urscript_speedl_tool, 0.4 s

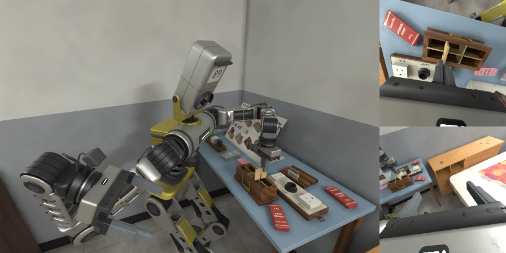R -91 288 268, 89 46 -3, 0 -6 -100, 110. L 311 493 661, 0 100 -1, -30 1 95, 3. Base. Camera 628, -2 38 92, 100 5 0

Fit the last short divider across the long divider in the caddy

speedl(in_tool([0.000, 0.000, 0.000, 0.00, 0.00, 0.00]), a=5) # right
rq_move(0) # right
speedl(in_tool([-0.001, -0.001, 0.013, -0.02, -0.01, -0.02]), a=5) # left
rq_move(247) # left
set_base([0.000, 0.000, 0.000])
